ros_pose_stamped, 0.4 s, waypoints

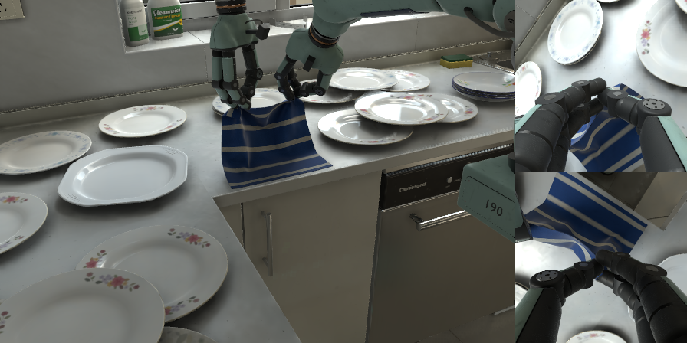R 419 -652 150, -4 7 -100, 89 46 0, 0, tips 0 -8 177, 15 2 178, -15 7 178. L 289 -654 153, 0 -65 -76, -74 51 -43, 0, tips 0 7 177, 15 -2 178, -15 -7 179. Camera 728 256 475, -31 -83 -46, -93 37 -4
right_pose: {position: {x: 0.4186, y: -0.6517, z: 0.1501}, orientation: {x: -0.521, y: -0.853, z: -0.021, w: 0.034}}
right_gripper: {position: 0.0000}
right_thumb: {thumb_x: 0.0000, thumb_y: -0.0079, thumb_z: 0.1769}
right_index: {index_x: 0.0152, index_y: 0.0018, index_z: 0.1776}
right_middle: {middle_x: -0.0152, middle_y: 0.0075, middle_z: 0.1784}
left_pose: {position: {x: 0.2886, y: -0.6537, z: 0.1528}, orientation: {x: 0.382, y: -0.858, z: 0.314, w: 0.142}}
left_gripper: {position: 0.0000}
left_thumb: {thumb_x: 0.0000, thumb_y: 0.0067, thumb_z: 0.1768}
left_index: {index_x: 0.0152, index_y: -0.0020, index_z: 0.1777}
left_middle: {middle_x: -0.0152, middle_y: -0.0067, middle_z: 0.1791}

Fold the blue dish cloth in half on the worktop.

right_pose: {position: {x: 0.4187, y: -0.6523, z: 0.0967}, orientation: {x: -0.521, y: -0.853, z: -0.019, w: 0.030}}
right_thumb: {thumb_x: 0.0000, thumb_y: 0.0051, thumb_z: 0.1707}
right_index: {index_x: 0.0152, index_y: -0.0063, index_z: 0.1737}
right_middle: {middle_x: -0.0152, middle_y: -0.0030, middle_z: 0.1743}
left_pose: {position: {x: 0.2884, y: -0.6548, z: 0.1002}, orientation: {x: 0.381, y: -0.856, z: 0.319, w: 0.142}}
left_thumb: {thumb_x: 0.0000, thumb_y: 0.0007, thumb_z: 0.1738}
left_index: {index_x: 0.0152, index_y: 0.0010, index_z: 0.1757}
left_middle: {middle_x: -0.0152, middle_y: 0.0003, middle_z: 0.1761}
